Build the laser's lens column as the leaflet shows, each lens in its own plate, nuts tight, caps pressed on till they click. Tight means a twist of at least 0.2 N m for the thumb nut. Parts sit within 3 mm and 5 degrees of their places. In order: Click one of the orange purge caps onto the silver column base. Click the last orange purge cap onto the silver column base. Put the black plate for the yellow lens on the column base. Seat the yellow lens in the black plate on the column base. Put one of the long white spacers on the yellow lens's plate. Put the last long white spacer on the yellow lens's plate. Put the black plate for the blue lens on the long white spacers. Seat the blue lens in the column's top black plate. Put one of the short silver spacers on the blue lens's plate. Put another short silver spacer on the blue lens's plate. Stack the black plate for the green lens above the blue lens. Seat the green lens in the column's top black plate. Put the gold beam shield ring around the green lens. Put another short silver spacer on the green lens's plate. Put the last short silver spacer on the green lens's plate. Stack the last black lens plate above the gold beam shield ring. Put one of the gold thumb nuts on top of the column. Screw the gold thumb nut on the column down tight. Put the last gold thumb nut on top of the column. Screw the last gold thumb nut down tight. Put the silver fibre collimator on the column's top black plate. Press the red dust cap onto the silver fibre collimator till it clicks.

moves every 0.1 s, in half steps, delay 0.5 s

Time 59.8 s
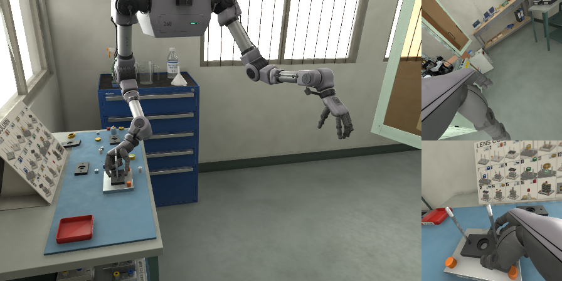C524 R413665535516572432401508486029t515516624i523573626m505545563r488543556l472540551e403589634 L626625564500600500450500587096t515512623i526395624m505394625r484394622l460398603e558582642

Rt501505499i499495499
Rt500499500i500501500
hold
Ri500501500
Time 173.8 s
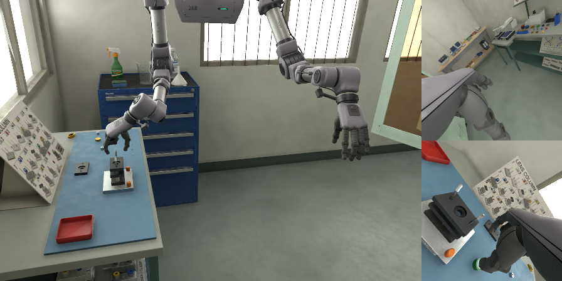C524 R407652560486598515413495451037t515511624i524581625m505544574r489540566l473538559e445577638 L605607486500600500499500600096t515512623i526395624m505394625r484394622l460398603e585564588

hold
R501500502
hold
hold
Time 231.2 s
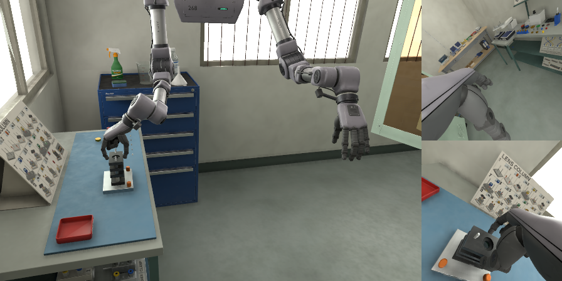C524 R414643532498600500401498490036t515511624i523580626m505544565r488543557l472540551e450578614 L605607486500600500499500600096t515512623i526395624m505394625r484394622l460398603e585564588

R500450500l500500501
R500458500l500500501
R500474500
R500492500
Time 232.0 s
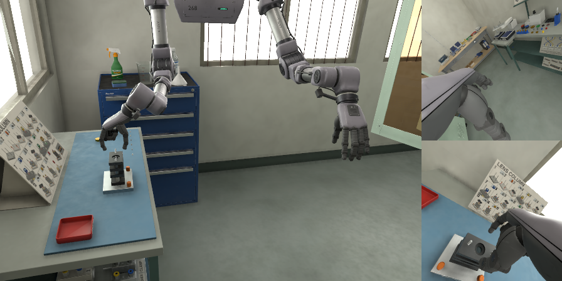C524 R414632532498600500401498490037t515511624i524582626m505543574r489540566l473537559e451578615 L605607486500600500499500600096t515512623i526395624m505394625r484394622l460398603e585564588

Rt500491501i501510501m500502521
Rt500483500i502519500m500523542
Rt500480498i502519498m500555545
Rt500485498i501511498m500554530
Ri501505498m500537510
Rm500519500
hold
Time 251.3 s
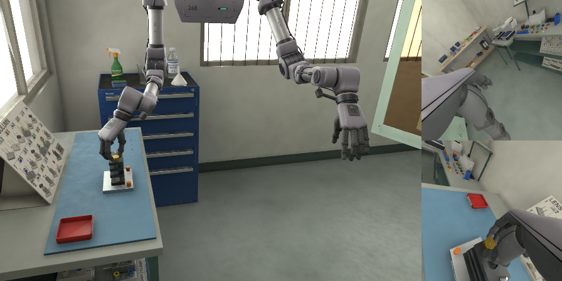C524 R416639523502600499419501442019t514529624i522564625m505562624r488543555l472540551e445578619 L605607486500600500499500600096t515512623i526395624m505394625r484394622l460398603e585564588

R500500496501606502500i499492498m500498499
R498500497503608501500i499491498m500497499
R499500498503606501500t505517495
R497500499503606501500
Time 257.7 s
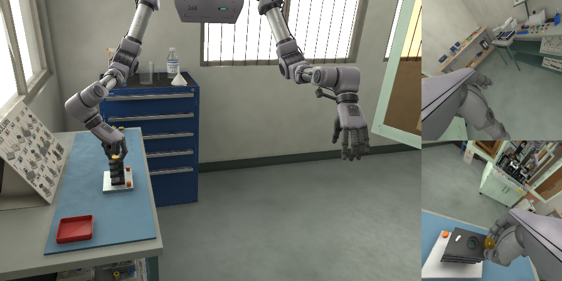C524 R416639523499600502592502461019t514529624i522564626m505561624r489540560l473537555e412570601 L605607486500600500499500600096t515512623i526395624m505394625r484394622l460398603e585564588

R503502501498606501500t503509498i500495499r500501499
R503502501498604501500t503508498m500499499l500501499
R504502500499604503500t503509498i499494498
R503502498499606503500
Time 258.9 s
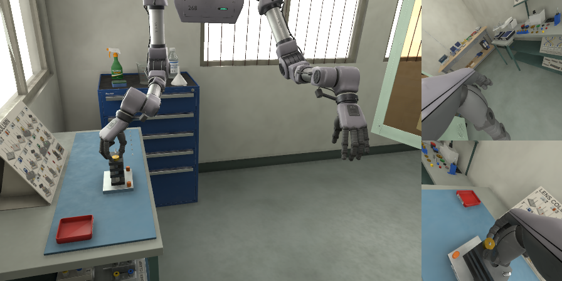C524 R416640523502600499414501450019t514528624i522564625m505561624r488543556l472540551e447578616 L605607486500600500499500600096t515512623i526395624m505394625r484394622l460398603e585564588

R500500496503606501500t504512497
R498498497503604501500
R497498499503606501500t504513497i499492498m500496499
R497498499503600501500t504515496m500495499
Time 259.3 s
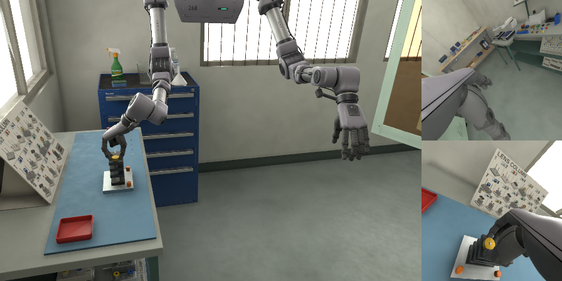C524 R416640523501600498403501525019t514528624i522564625m505561625r488543556l472540551e451574597 L606607486500600500499500600096t515512623i526395624m505394625r484394622l460398603e585564588

R497498499503562501500t504516496i499491498
R497498499502526499500t504515496m500495498
Rt504514496i499492498
R496500500t504512497i499493498m500497499
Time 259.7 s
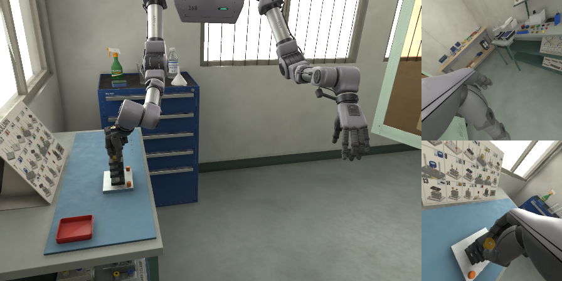C524 R417640523500600498448501585020t514529624i522564625m505562624r488543556l472540551e446565577 L606607486500600500499500600096t515512623i526395624m505394625r484394622l460398603e585564588

R496500500500498500500t503509498i500495499m500498499
R496500500500488500500t501503500i500498500m500499500
R497500499500472500500t499500500i500501500m500501500
R497500499500440500500
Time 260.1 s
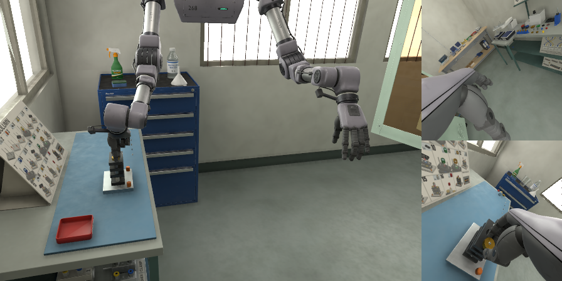C524 R417640523500600499474500597019t515529624i522564626m505561625r488543556l472540551e443561570 L606607486500600500499500600096t515512623i526395624m505394625r484394622l460398603e585564588

R496500498500410500500t500500499i500501500m500501500
R497498499498396501500t501499500i500501500m500501500
R500498500498394501500t501497500i500503500m500502500
R500498500499390503500t500493500i501506500m500508500r500499503l500499502
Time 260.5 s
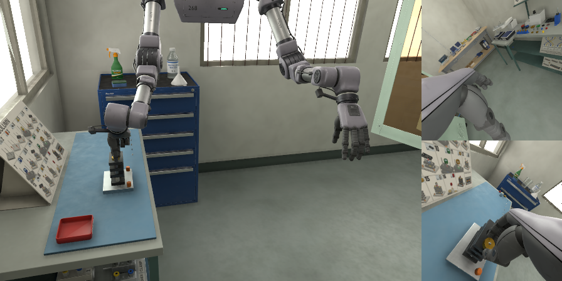C524 R417640523500600499465501594021t515527625i522565626m505562625r488543556l472540551e443562572 L606607486500600500499500600096t515512623i526395624m505394625r484394622l460398603e585564588

R502498499499390503500t500493500m500508500r500498506l500499504
R502498499498390501500t500497500m500506500r500497507l500499504
R500498500498392501500r500499506l500499505
R500496500498390501500r500500504
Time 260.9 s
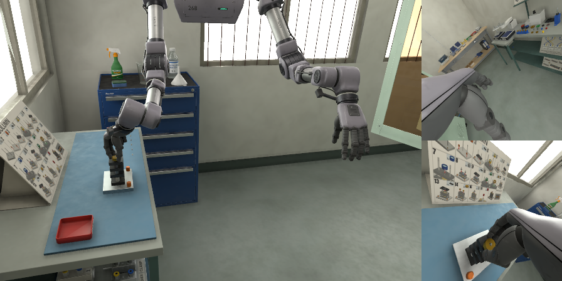C524 R416639523501600499409501541026t515525625i522567626m505565625r488543556l472540551e449571589 L605607486500600500499500600096t515512623i526395624m505394625r484394622l460398603e585564588

R501496502498392501500t500501500r500500503l500499503
R500498500498390501500l500499502
R500500500497392499500
R500498500499392498500
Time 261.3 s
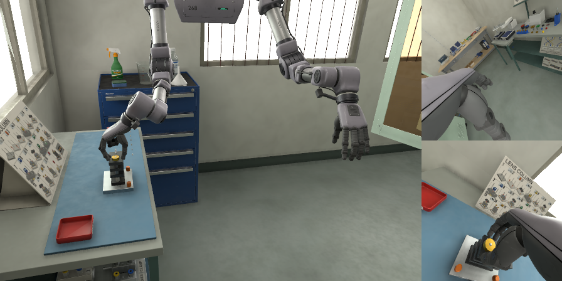C524 R416639523501600500404501473037t515521625i523572626m505572625r489540563l473539556e450577610 L605607486500600500499500600096t515512623i526395624m505394625r484394622l460398603e585564588

R500498500499392498500
R501498497499392498500
R500498500499392498500
R500498500499392498500
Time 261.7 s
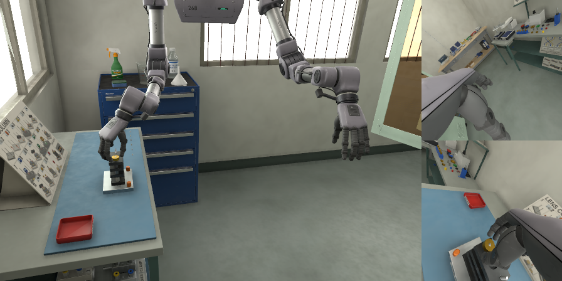C524 R417639523501600501450501413036t515521625i523572626m505572625r489540566l473538559e440578623 L605607486500600500499500600096t515512623i526395624m505394625r484394622l460398603e585564588

R500498500499392498500
R499500498501390497500
R499500498501390497500
R501500497501392497500
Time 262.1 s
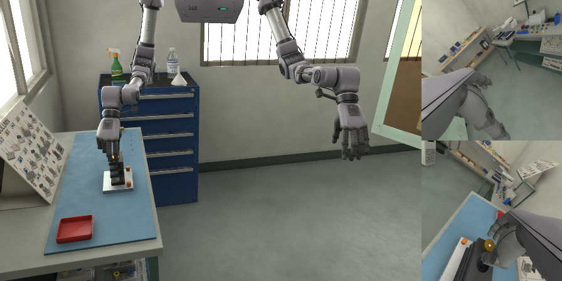C524 R417638523499600501535501406036t515521625i523572626m505572625r489540566l473538559e422576624 L605607486500600500499500600096t515512623i526395624m505394625r484394622l460398603e585564588

R500500500501390497500
R502500499502392499500
R500500500502392499500
R502500499502390499500
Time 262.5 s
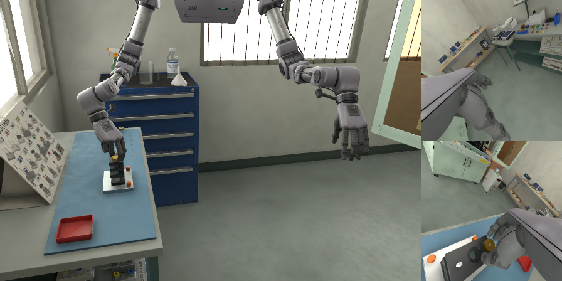C524 R417639523499600501586501449036t515521625i523572626m505572625r489540566l473538559e412571609 L605607486500600500499500600096t515512623i526395624m505394625r484394622l460398603e585564588

R502500499503392501500
R503500501503392501500
R503498501503398501500
R503498501503432501500
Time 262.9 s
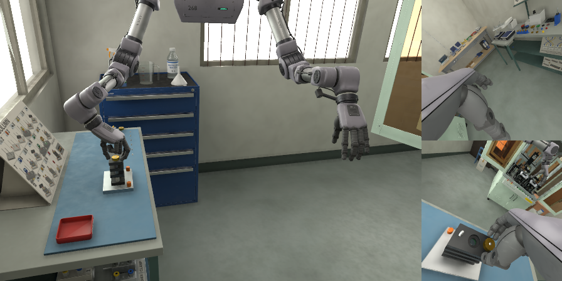C524 R416639523500600499594501535036t515521625i523572626m505572625r489540566l473538559e418566585 L605607486500600500499500600096t515512623i526395624m505394625r484394622l460398603e585564588

hold
hold
hold
R502500499501504502500t500502500i500497500m500498500
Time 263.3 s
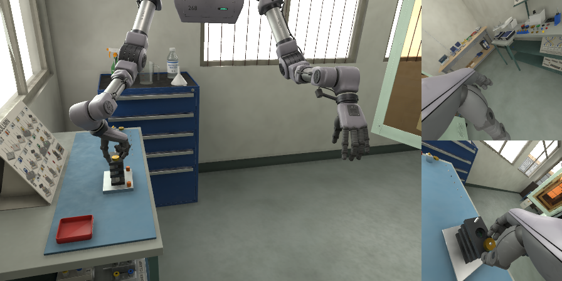C524 R416640523500600499552501586036t515521625i523572626m505572625r489540566l473538559e430557567 L605607486500600500499500600096t515512623i526395624m505394625r484394622l460398603e585564588

R500500500501510502500t500506500i499493500m500495500
R500500500500514500500m500495500
R498500501500514500500t500505500i499494500m500495500
R498500501500518500500t500505500m500495500
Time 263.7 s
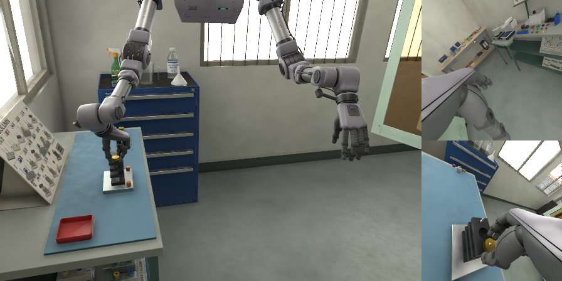C524 R417640523500600500542500591036t515521625i523572626m505572625r489540566l473538559e432556565 L605607486500600500499500600096t515512623i526395624m505394625r484394622l460398603e585564588

R500500500500526500500t501509497i500494498m500496498r500500499
R500500500500556500500t502521493i499488496m500492496r500500497l500500498
R500502500500586500500t503527490i499485495m500490495
R499500503500602500500t503524492i499487496m500493497r500500497l500500497
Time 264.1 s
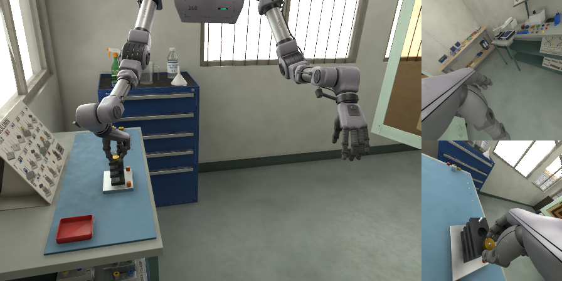C524 R417640523499600500551500586025t515526625i522565626m505566625r489540566l473538559e431556566 L605607486500600500499500600096t515512623i526395624m505394625r484394622l460398603e585564588

R501500502499606498500t505524492i499485495m500492497r500500497
R501500502497606499500t506523492l500500498
R501500502499606498500t506521493i499487496m500494498r500500497l500500498
R501500502499606498500t505519494i499489497m500495499r500501497l500500498
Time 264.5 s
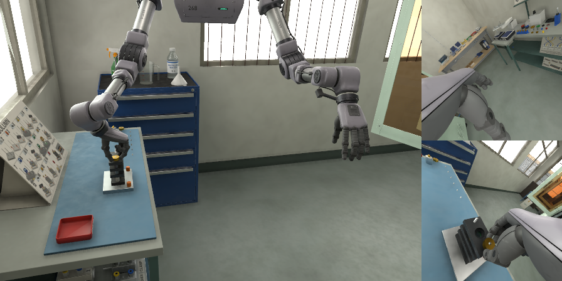C524 R417640523499600501579501561019t513529624i522564625m505562623r489540564l473538558e425560573 L605607486500600500499500600096t515512623i526395624m505394625r484394622l460398603e585564588

R501500502499606498500t504518495m500497499l500501498
R503502501497606499500t504516496i499490497r500501498l500501498
R503502501497608499500t504514496i499491497m500498499r500501498l500501498
R503500501497606499500t504513497l500501498
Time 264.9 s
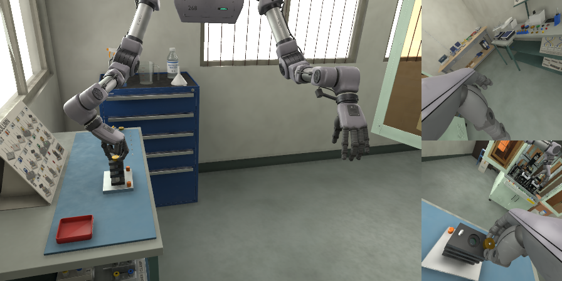C524 R417640523499600501599502489019t514529624i522563625m505561623r489540560l473538555e414569595 L605607486500600500499500600096t515512623i526395624m505394625r484394622l460398603e585564588

R503502501498606501500t504512497i499492498m500499500r500501499
R503502501498606501500r500501499l500501499
R504500500498608501500l500501499
R503502498499608503500
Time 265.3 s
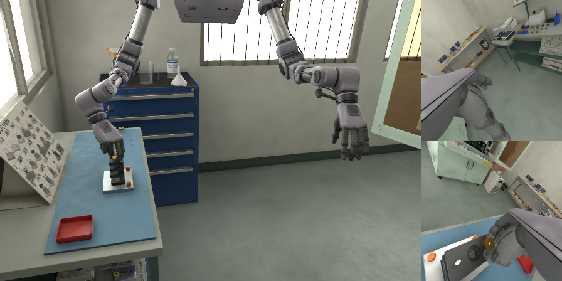C524 R416640523500600502563501423019t514529624i522564626m505562624r488541557l473539553e414573616 L605607486500600500499500600096t515512623i526395624m505394625r484394622l460398603e585564588

R503502498500606504500
R503500498500604504500
R503502498499608503500t503511498m500499500
R502502496499606503500i499492498
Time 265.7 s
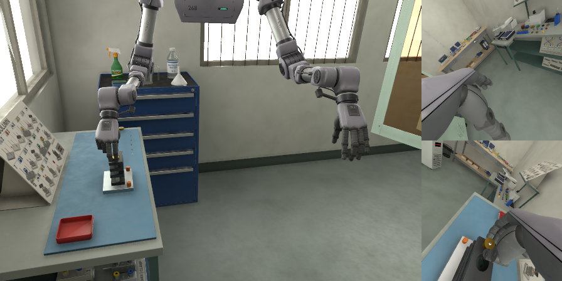C524 R416640523502600501482501402020t515528624i522564626m505562624r488542556l472540551e429577625 L605607486500600500499500600096t515512623i526395624m505394625r484394622l460398603e585564588

R502500496499606503500t503510498i499493498
R501500497502606503500t503510497
R502500499502608503500t502509497i500495498m500499499
R502500499503606501500t502508498
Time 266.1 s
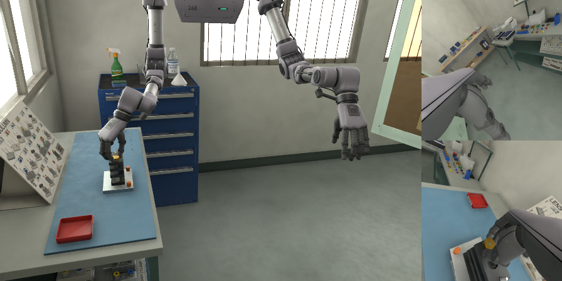C524 R416640523502600500425502434020t515528624i522564626m505562624r488543556l472540551e445578619 L605607486500600500499500600096t515512623i526395624m505394625r484394622l460398603e585564588

R500500500503608501500t502510497
R500500500503606501500t502513497i499492498m500496499
R500498500503608501500t503520494i499489497m500493498
R500498500502606499500t503522493i499488496m500492497
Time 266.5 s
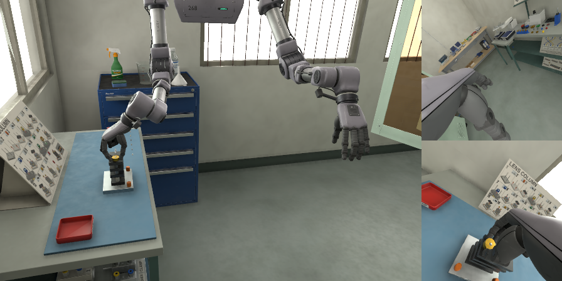C524 R416640523501600498401501516020t515528624i522563625m505563624r488543556l472540551e451575602 L605607486500600500499500600096t515512623i526395624m505394625r484394622l460398603e585564588

R501498502502598499500t503521493
R501498502503564498500t503519494m500493497
Rt503518495i499490497m500494498
R501498502502504499500t503517495
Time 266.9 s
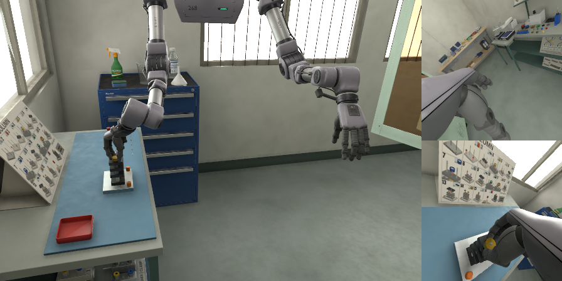C524 R416640523500600498433501574019t515529624i522563625m505563624r488543556l472540551e447567581 L605607486500600500499500600096t515512623i526395624m505394625r484394622l460398603e585564588

Rt503516495i499491497m500495498
Rt502516495m500496498
R500500500500498500500t501511497i499494498m500497499
R500500500500488500500t500504499i500498499m500499499
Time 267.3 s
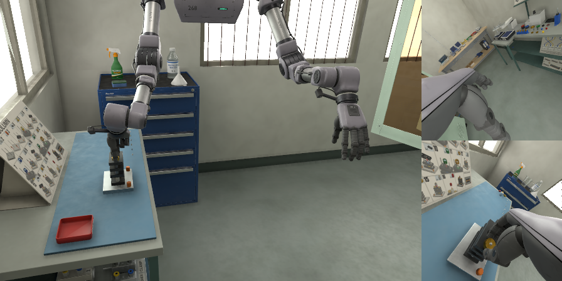C524 R416640523500600499474501597019t515529624i522563625m505563624r488543556l472540551e442561570 L605607486500600500499500600096t515512623i526395624m505394625r484394622l460398603e585564588

R500500500500472500500t500499500i500501500m500501500
R500498500500440500500
R502498499500412500500t500499500i500501500m500501500
R502498499500396500500m500501500
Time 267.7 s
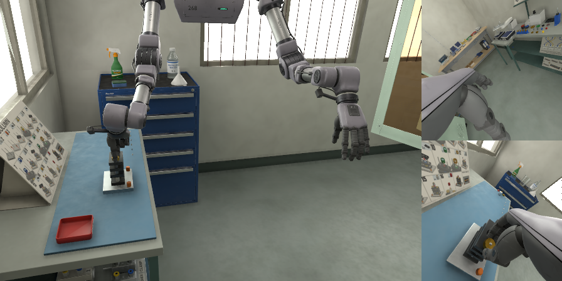C524 R416640523499600499474500596019t516529624i522563625m505563624r488543556l472540551e442560570 L605607486500600500499500600096t515512623i526395624m505394625r484394622l460398603e585564588

R500498500498392501500t500497500i500502500m500503500
R500498500498392501500t500494500i501507500m500507500r500499503l500499502
R500500500498392501500r500498506l500499504
R501498497498392501500t499497500i500504500m500504501r500498508l500499505
